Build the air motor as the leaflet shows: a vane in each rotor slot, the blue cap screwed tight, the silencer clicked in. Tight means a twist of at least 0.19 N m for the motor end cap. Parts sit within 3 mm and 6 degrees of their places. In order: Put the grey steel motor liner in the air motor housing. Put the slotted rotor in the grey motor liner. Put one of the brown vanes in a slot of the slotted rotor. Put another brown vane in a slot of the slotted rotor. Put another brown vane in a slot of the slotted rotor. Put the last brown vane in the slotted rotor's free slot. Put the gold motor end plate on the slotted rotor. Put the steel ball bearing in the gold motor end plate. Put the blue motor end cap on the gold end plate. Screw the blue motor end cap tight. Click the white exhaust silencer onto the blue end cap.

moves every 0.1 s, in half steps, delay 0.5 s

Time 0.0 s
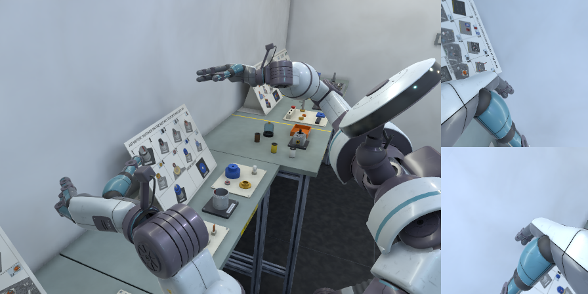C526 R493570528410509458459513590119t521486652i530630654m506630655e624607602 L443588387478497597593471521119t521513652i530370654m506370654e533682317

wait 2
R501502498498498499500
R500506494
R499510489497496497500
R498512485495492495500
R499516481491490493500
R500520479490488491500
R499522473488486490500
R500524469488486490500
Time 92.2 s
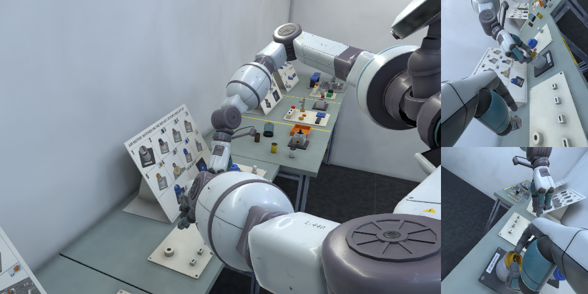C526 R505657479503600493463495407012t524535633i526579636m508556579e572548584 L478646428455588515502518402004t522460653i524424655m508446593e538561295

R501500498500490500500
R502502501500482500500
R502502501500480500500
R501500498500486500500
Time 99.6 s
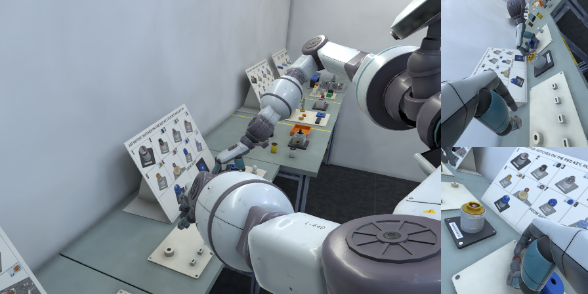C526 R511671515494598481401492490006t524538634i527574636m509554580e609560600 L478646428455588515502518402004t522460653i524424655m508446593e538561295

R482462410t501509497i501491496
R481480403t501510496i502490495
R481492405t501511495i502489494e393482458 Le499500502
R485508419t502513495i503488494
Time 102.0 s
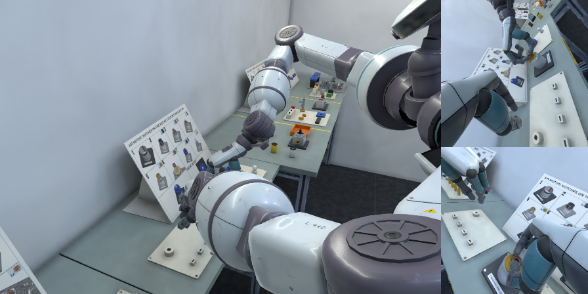C526 R505655479494598482401492490007t524538633i527574636m509556578e574550586 L478646428455588515502518402004t522460653i524424655m508446593e538561295

R500502500t501507498i500494497
R500506500
R499508502t501507497
R500500500t501509497i501492496
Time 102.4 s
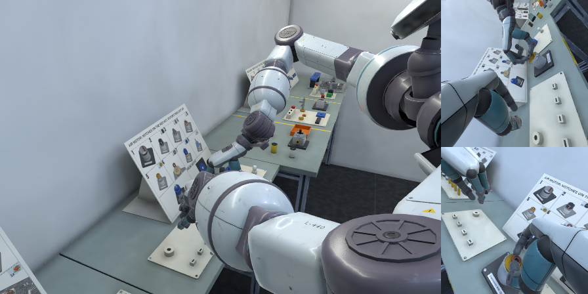C526 R504655479494598482401492490006t525538633i528574636m509556578e574550586 L478646428455588515502518402004t522460653i524424655m508446593e538561295

hold
hold
hold
hold
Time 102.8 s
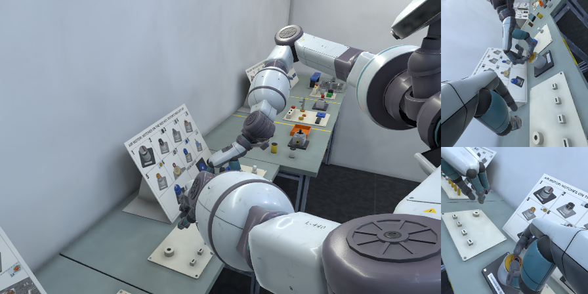C526 R505655479494598482401492490006t525538633i527574636m509556578e574550586 L478646428455588515502518402004t522460653i524424655m508446593e538561295

hold
Rt500506498i501493497
R499500502
hold
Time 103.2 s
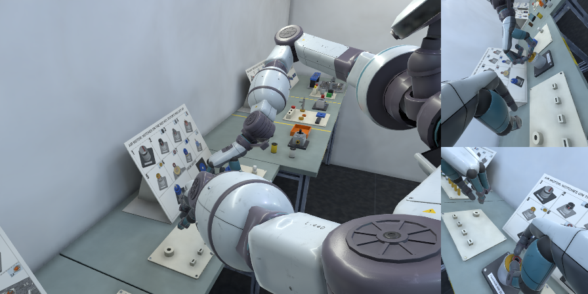C526 R505655479494598482401492490006t525538634i527574636m509556578e574550586 L478646428455588515502518402004t522460653i524424655m508446593e538561295

R499502502
R500504500
Ri501493496
R500506500t501508497i502491496
Rt501510496i502490495
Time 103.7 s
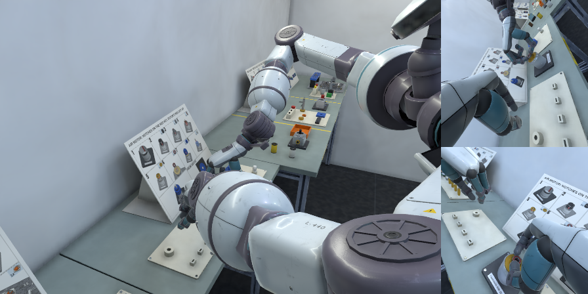C526 R505655479494598482401492490006t525538634i527574636m509556578e575550586 L478646428455588515502518402004t522460653i524424655m508446593e538561295

R500500500t501511496i502489494
hold
Ri502488493
Rt501512495
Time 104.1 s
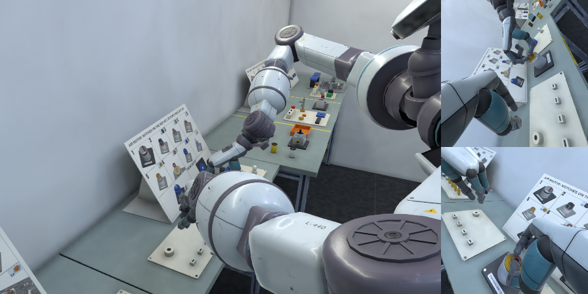C526 R505655479494598482401492490006t524538634i527574636m509556578e575550586 L478646428455588515502518402004t522460653i524424655m508446593e538561295

hold
hold
Rt501509496i502491495
Rt501504499i501496499
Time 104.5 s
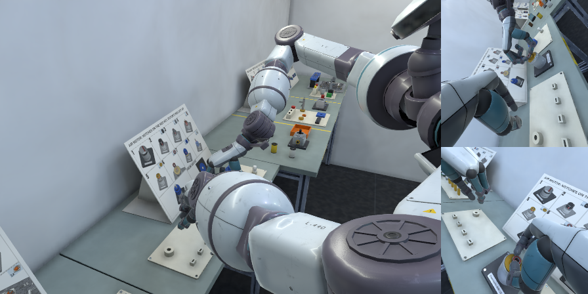C526 R505655479494598482401492490006t524538634i527574636m509556578e575550586 L478646428455588515502518402004t522460653i524424655m508446593e538561295

Rt500499500i500501500
hold
Rt500498500
Rt500498500i500502500
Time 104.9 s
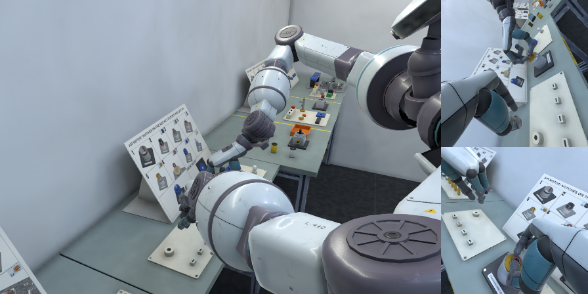C526 R505655479494598482401492490006t524538634i527574636m509556578e575550586 L478646428455588515502518402004t522460653i524424655m508446593e538561295

Rt500496500i499503500
Rt500493500i499507499m500499504
Rt500494501m500498508
Rt500496500m500498509
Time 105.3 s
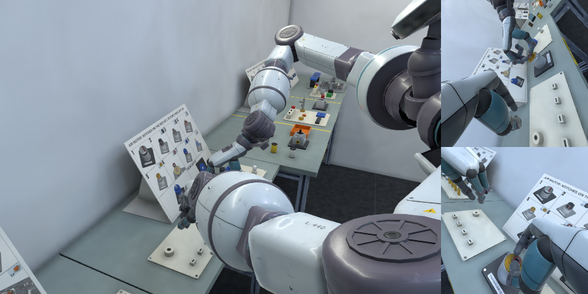C526 R505655479494598482401492490007t524538634i527575636m509556578e575550586 L478646428455588515502518402004t522460653i524424655m508446593e538561295

Rt500501500i500501500m500500508
R499488502t500503499m500501506
R500476500t500504500m500501504
R500470500
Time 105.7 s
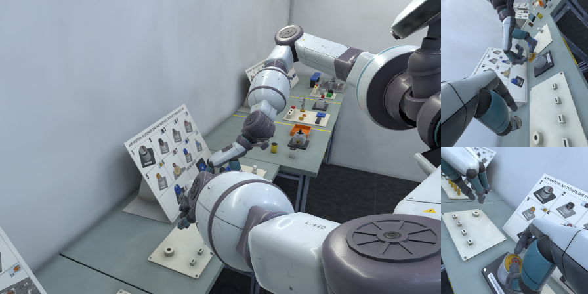C526 R505655479494598482401492490014t524532633i526580635m509555581e575550586 L478646428455588515502518402004t522460653i524424655m508446593e538561295

R500472500m500500501
R500482500m500500501
hold
hold
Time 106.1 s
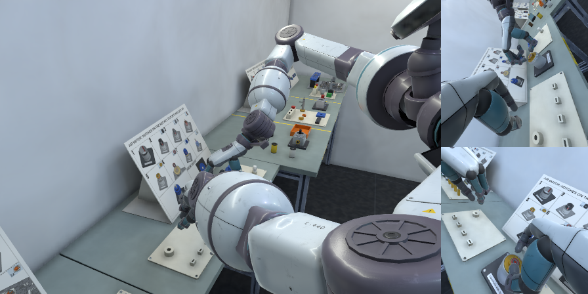C526 R504654479494598482401492490015t524532633i526582635m508554590e575550586 L478646428455588515502518402004t522460653i524424655m508446593e538561295

hold
hold
Rt500497504i500503505m500500504
Rt500486514i500518516m499505524
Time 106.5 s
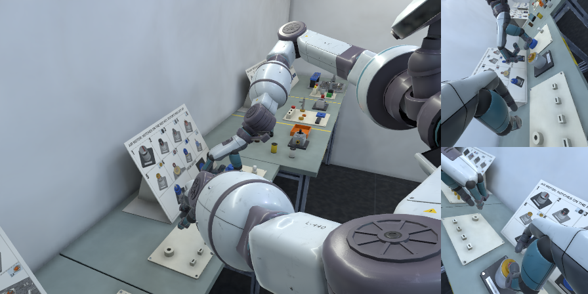C526 R505648479494598482401492490013t524535634i526582635m508554593e577546586 L478646428455588515502518402004t522460653i524424655m508446593e538561295

Rt499469519i501535518m498531550
Rt501460514i504540511m500560553
Rt500471505i506523503m502567533
Rt498484499i507507500m502537511
Rt497492498i505503499m501521500
hold
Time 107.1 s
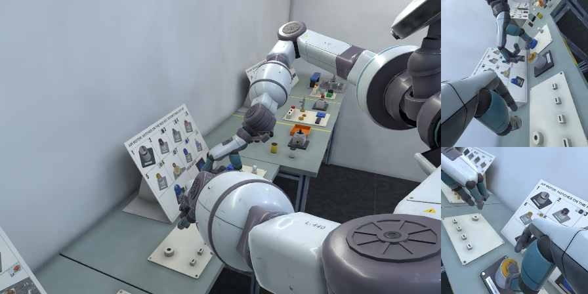C526 R505649479494598482401492490021t524530639i525589643m508554601e577546586 L478646428455588515502518402004t522460653i524424655m508446593e538561295

hold
R503488513500496500500t500501500i500501500m500498500
R506476529502492501500t500505501i500497499m500493500
R515474556506486500500t500508501i500494499m500490500
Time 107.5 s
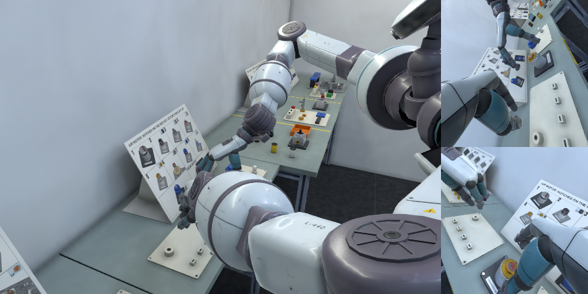C526 R505649479494598482401492490112t524491653i531624655m509622655e577546586 L478646428455588515502518402004t522460653i524424655m508446593e538561295

R522480577508478500500t499509501i500491500m500489500
R524488592511474499500t499510500i500491500m500489500
R525496596511474499500t500510500i500490500m500489500e605500534
R522504591509474498500t500511500i500496500m500495500e600520530
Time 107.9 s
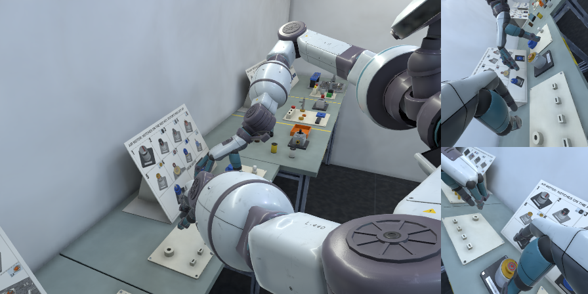C526 R505648480494598482401492489119t522487652i534626655m509629654e578546587 L478646428455588515502518402004t522460653i524424655m508446593e538561295

R521510587509474498500t500505500i500496500m500495500e587524522
R522512585509476496500t500501500i500499500m501500500e578516518
R522518585509476496500t500504500i500496500m500497500
R520524585509476496500t500501500i500499500m500499500
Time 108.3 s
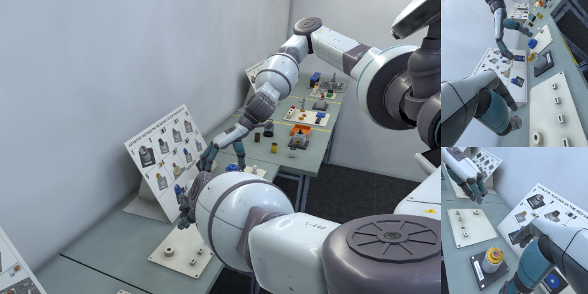C526 R509644495495599487404492475098t521498653i534616655m509616654e596542594 L478646428455588515502518402004t522460653i524424655m508446593e538561295

R520534576509478496500t500503500i500498500m500498500
R518542563507482496500t500510500i500494500m500494500
R511544541505488497500t500503500i500498500m500499500
R505538520t500498500i500501500m500501500
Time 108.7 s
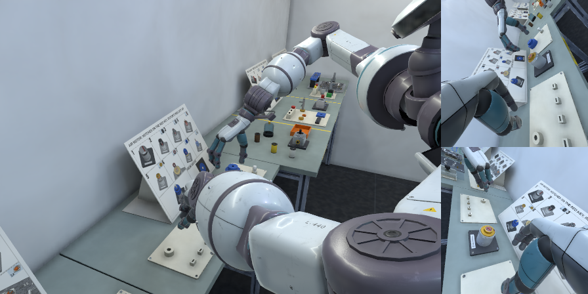C526 R513645511497600492409494459082t521507653i534610655m509609654e616547600 L478646428455588515502518402004t522460653i524424655m508446593e539560295

R503524505
R500508500
hold
R500500500
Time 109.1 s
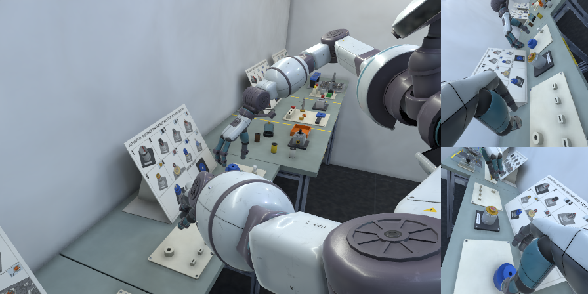C526 R517652529499600498418498443075t521511653i534606655m509606654e627554602 L478646428455588515502518402004t522460653i524424655m508446593e539560295

hold
hold
R498504499
R498512501
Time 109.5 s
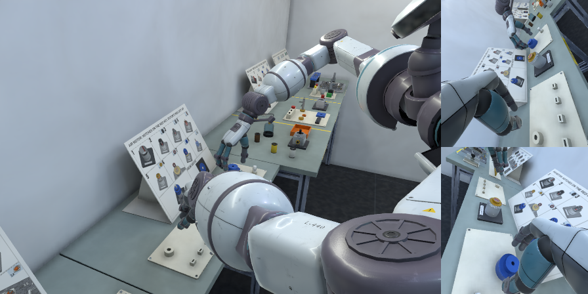C526 R518657532500600499419499441077t521510653i534607655m509607654e626554602 L478646428455588515502518402004t522460653i524424655m508446593e538560295

R499528502
R502542501
R500542500
R500532500
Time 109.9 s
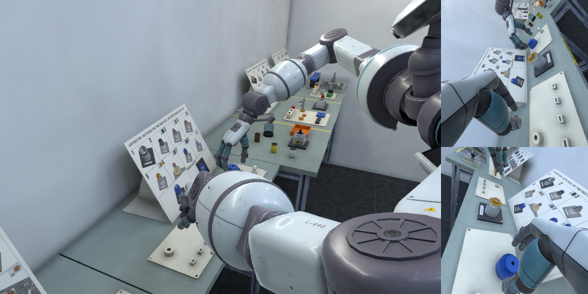C526 R518657532500600499419499441077t521509653i534607655m509607654e625553602 L478646428455588515502517402004t522460653i524424655m508446593e538560295

R500516500
R500506500
hold
hold
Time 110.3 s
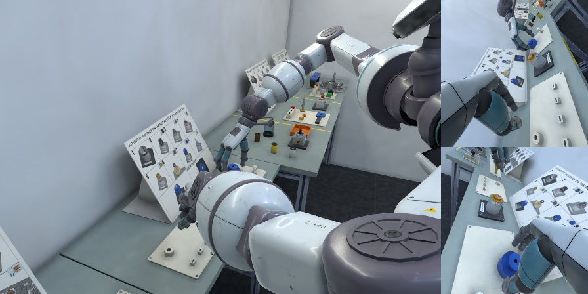C526 R518662532500600499419500441077t521509653i534607655m509607654e621551601 L478646428455588515502517402004t522460653i524424655m508446593e538560295

Rt500502500i500498500m500498500
Rt500505500i500495500m500495500
hold
Rt500505500i500495500m500495500
